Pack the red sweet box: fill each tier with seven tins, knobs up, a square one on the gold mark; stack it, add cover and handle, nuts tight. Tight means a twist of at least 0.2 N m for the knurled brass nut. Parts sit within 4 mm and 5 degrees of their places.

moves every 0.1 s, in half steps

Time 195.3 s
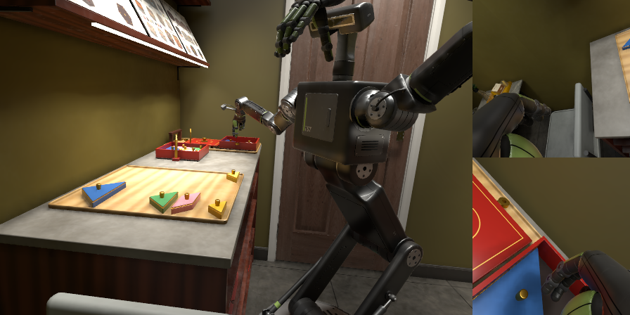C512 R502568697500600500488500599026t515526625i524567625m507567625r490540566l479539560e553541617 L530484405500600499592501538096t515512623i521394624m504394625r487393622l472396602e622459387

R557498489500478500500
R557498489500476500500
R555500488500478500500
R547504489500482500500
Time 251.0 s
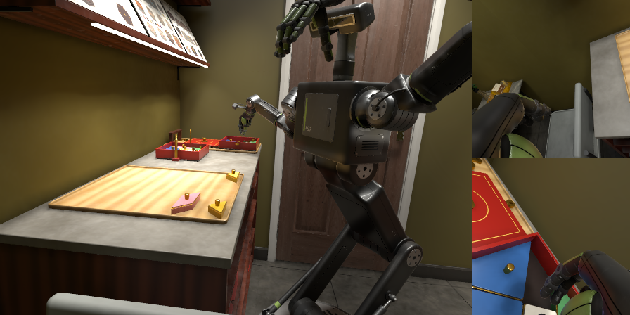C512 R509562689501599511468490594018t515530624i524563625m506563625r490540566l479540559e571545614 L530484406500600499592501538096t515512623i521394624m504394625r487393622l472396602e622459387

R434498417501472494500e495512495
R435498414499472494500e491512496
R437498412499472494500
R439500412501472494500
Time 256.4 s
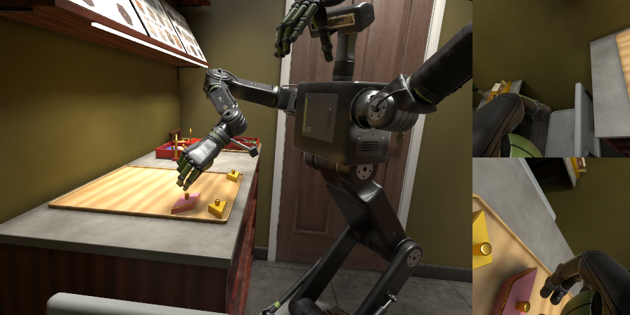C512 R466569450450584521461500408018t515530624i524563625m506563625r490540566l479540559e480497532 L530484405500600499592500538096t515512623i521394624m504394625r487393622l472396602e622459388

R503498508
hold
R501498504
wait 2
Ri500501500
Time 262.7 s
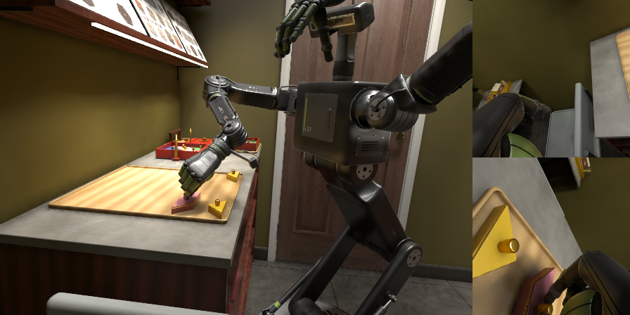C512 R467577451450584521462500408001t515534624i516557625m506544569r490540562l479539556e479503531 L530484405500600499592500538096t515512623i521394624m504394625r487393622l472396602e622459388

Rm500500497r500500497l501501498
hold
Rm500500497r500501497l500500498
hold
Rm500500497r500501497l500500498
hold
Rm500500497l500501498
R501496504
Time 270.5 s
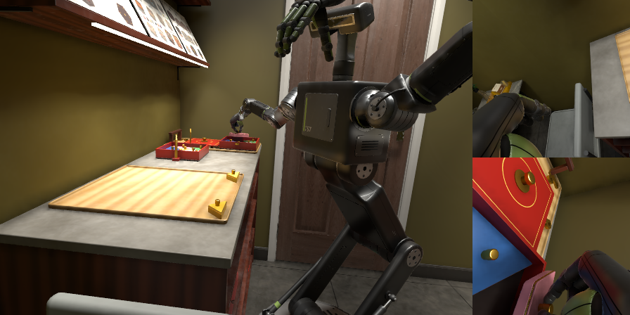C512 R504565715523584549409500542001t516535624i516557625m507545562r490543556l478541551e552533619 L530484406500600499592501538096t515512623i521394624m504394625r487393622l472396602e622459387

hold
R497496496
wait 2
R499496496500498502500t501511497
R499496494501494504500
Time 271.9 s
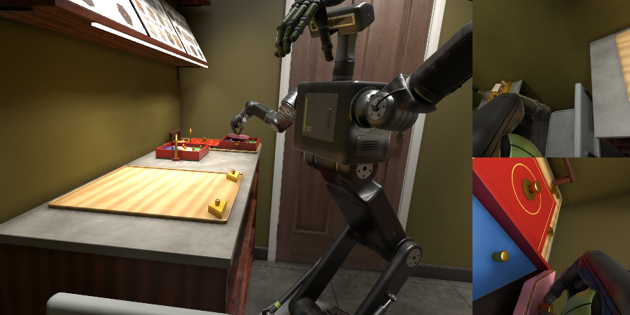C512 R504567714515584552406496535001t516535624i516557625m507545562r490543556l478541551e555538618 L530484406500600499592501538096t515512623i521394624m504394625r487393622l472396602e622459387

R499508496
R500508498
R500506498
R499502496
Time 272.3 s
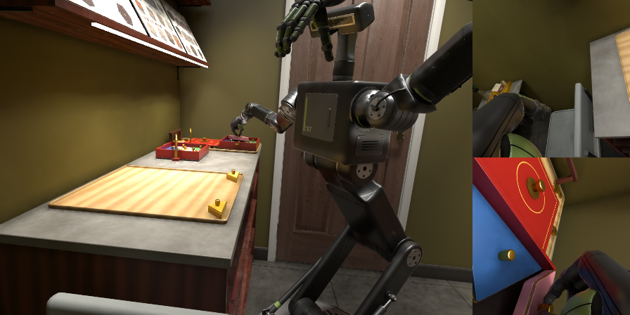C512 R504569714516584552406496535001t516535624i516557625m507545562r490543556l478541551e555539617 L530484406500600499592501538096t515512623i521394624m504394625r487393622l472396602e622459387

hold
hold
R500498498
hold
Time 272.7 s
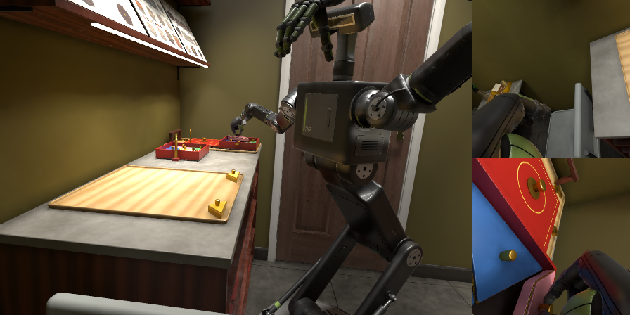C512 R504570713516584552406496535001t516535624i516557625m507545562r490543556l478541551e555539617 L530484406500600499592501538096t515512623i521394624m504394625r487393622l472396602e622459387

R498498500500500498500
R498500500
R498502502500500498500
R500504500
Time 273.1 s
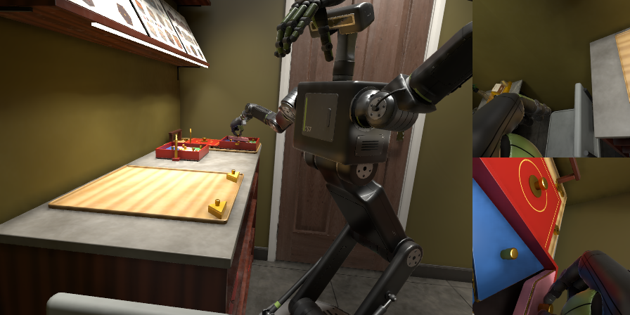C512 R504571714517584552406497535001t516535624i516557625m507545562r490543556l478541551e554538618 L530484406500600499592501538096t515512623i521394624m504394625r487393622l472396602e622459387

R498506498
R499508496
R499508496
R499508496
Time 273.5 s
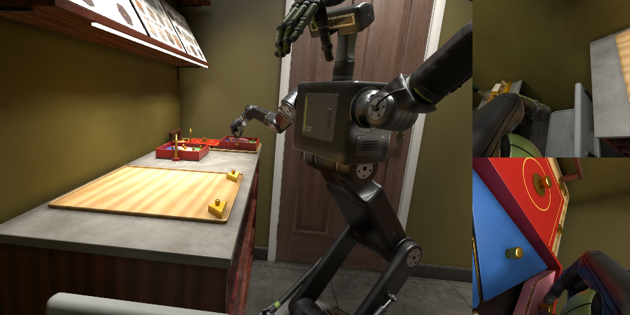C512 R504573714517584552406497535001t516535624i516557625m507545562r490543556l478541551e554539617 L530484406500600499592501538096t515512623i521394624m504394625r487393622l472396602e622459387

R500506498
R500504498
R497502496
R497500496
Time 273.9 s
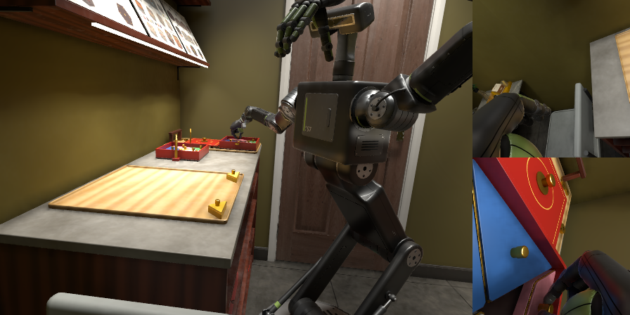C512 R504575714517584552406497535001t516535624i516557625m507545562r490543556l478541551e554539617 L530484406500600499592501538096t515512623i521394624m504394625r487393622l472396602e622459387

R499500496
hold
R500500498
R500500498
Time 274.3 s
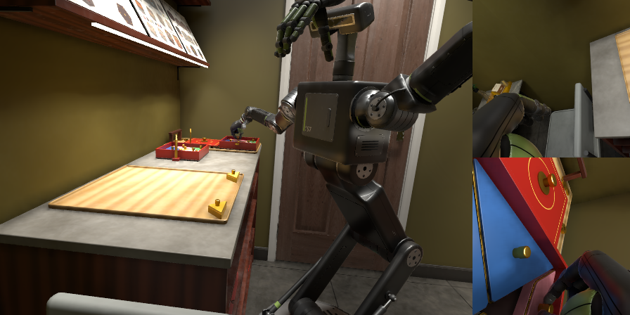C512 R504575714517584552406497535001t516535624i516557625m507545562r490543556l478541551e554539617 L530484406500600499592501538096t515512623i521394624m504394625r487393622l472396602e622459387

R500500498
R500500498
R500500498
R499500496
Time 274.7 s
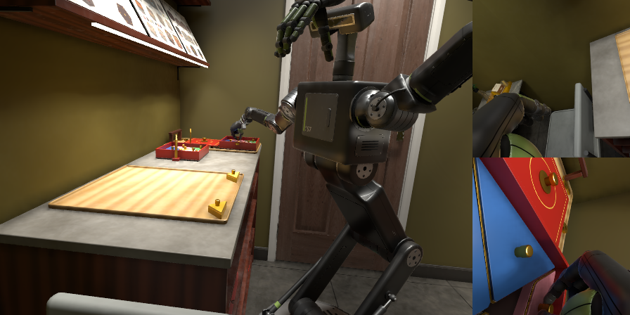C512 R504576714517584552406497535001t516535624i516557625m507545562r490543556l478541551e553539617 L530484406500600499592501538096t515512623i521394624m504394625r487393622l472396602e622459387

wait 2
R500498498t502510497i502490496
Rt501504499i501495499
Rt500499500i500501500
Rt500497500i500503500
Ri499503500
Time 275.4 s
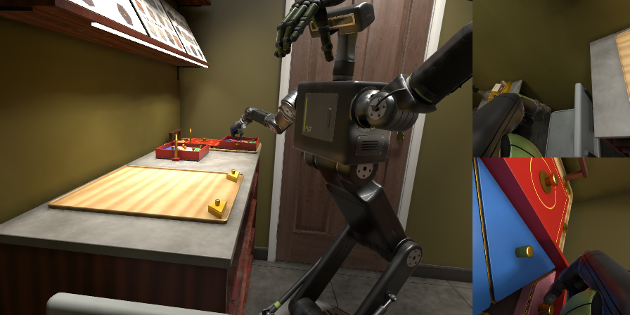C512 R504576714517584552406497535003t515533624i516559625m507545562r490543556l478541551e553540617 L530484405500600499592501538096t515512623i521394624m504394625r487393622l472396602e622459387

hold
hold
hold
R499484496t500495500i500505500m500500502r500499502l500499502
R497470494m500499505r500499504l500499503
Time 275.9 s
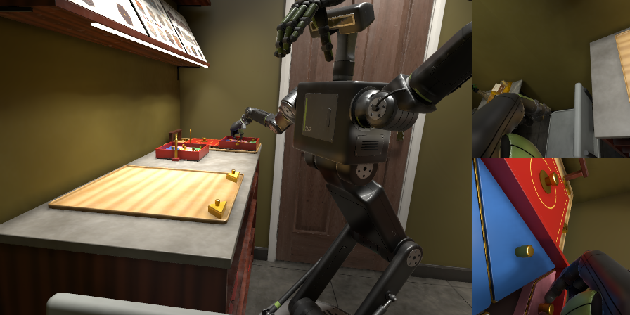C512 R504575714517584552406497535007t515531624i515561625m507545563r490543556l478541551e554539617 L530484406500600499592501538096t515512623i521394624m504394625r487393622l472396602e622459387

R494456487500496500500i500505500m500497506r500497504
R488446478500490500500m500500505r500499505l501499505e504496501
R480448459498480500500m500500503e510504498
R471458442494472501500m500500502r500500503l500500503e516510497
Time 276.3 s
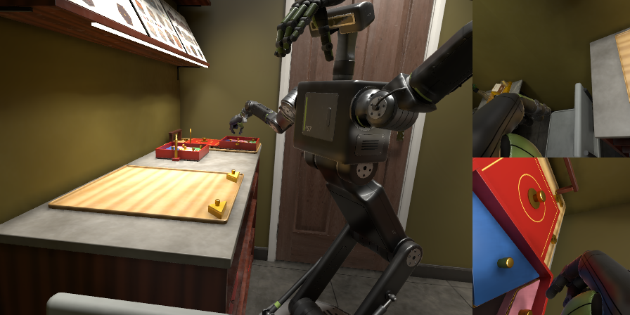C512 R501565710512584552404497527013t515528624i516566625m507544569r490540562l479539557e556539617 L530484406500600499592501538096t515512623i521394624m504394625r487393622l472396602e622458387

R469474430494466499500m500500502r500500502l500500502
R468486427494464499500m500501503r500500502l500500502
R468494427492464499500m500500502r500500502
R466498427492464499500m500500502r500500502
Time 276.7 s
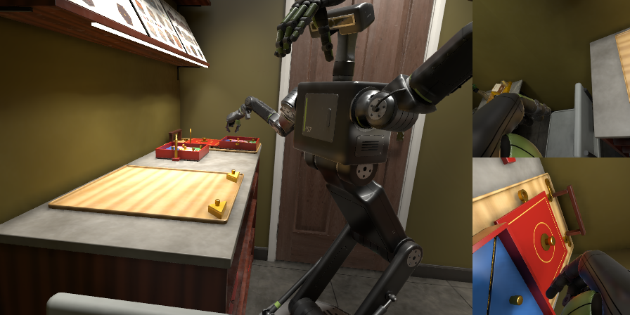C512 R494562695499587550400498502013t515527624i516567625m507544572r490540565l478539559e560543616 L530484406500600499592501538096t515512623i521394624m504394625r487393622l472396602e622459388

R468500425492462499500m500500502
R470500424492462499500
R474500425492464499500
R474498425491464498500e495510495
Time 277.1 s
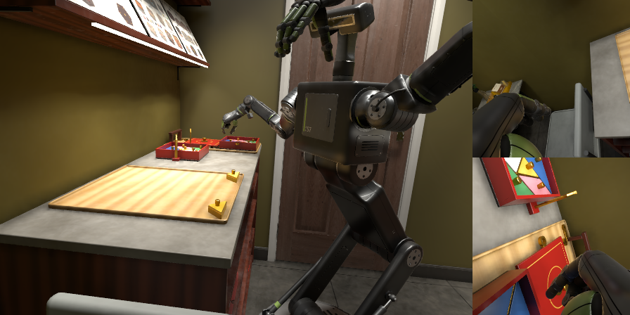C512 R488562679487589544403498476013t515527624i516567625m507544574r490540566l478540559e561545615 L530484406500600499592501538096t515512623i521394624m504394625r487393622l472396602e622459388

R476498425493462497500
R476498427493462497500
R481500428493464497500
R480498426493464497500
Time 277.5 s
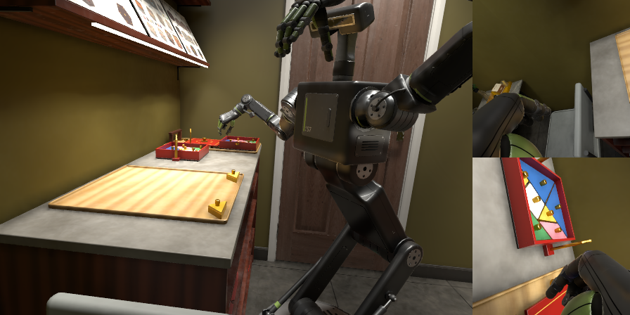C512 R483562664478591536413499450013t515527624i516567625m507544574r490540566l478540559e561547614 L530484406500600499592501538096t515512623i521394624m504394625r487393622l472396602e622459388

R482498426493462495500
R482498426493462495500e486502499
R484500426495464495500
R484500426495464495500
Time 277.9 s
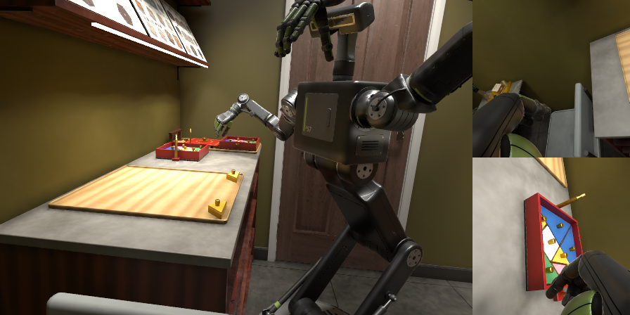C512 R480563648473593525430499429013t515527624i516567625m507544574r490540566l478540559e559547614 L530484406500600499592501538096t515512623i521394624m504394625r487393622l472396602e622459388

R487498427495464495500
R489498427495464495500
R493498428495464495500
R493498428497464492500
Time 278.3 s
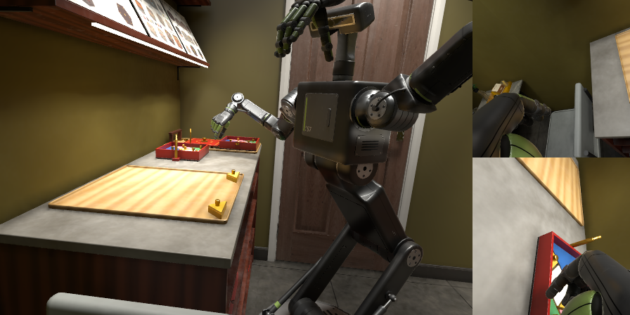C512 R477563632471595515451499413013t515527624i516567625m507544574r490540566l478540559e557546614 L530484406500600499592501538096t515512623i521394624m504394625r487393622l472396602e622459387

R495498428497464492500
R494498426497464494500e491482508
R496498425497464494500e494476511
R499496427499464494500e492468514
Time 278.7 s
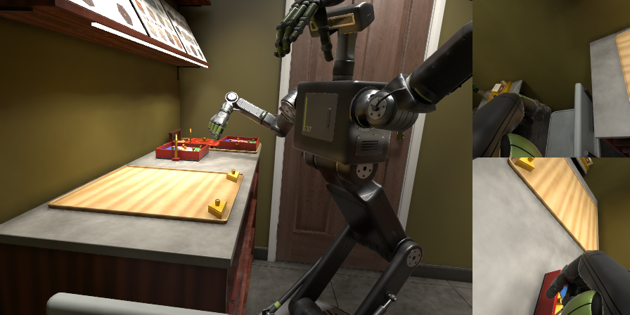C512 R477563616473596506477499403013t515527624i516567625m507544574r490540566l478540559e555543616 L530484406500600499592501538096t515512623i521394624m504394625r487393622l472396602e622459388

R501498427499464492500e488472510
R500498425499464492500e481480506
R503498426499464494500
R503496426499464494500
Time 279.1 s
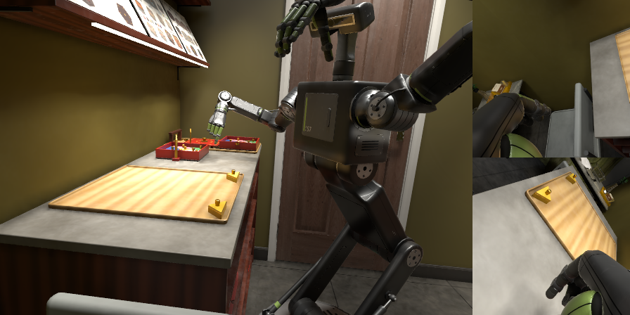C512 R477563600477597499504500400013t515527624i516567625m507544574r490540566l478540559e552538618 L530484406500600499592501538096t515512623i521394624m504394625r487393622l472396602e622458388

R505498426501464494500e475468509
R507498426501464494500e473462509
R509500427501464494500
R511498427501464494500
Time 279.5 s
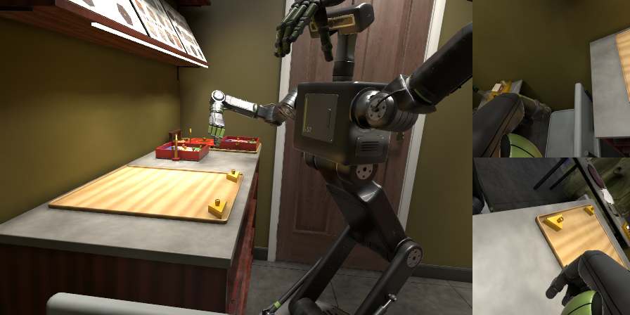C512 R479563585483598494530500405013t515527624i516567625m507544574r490540566l478540559e546531619 L530484405500600499592501538096t515512623i521394624m504394625r487393622l472396602e622459388

R511498425501464494500
R513498424501464494500
R514498424503464495500
R516498424503464495500
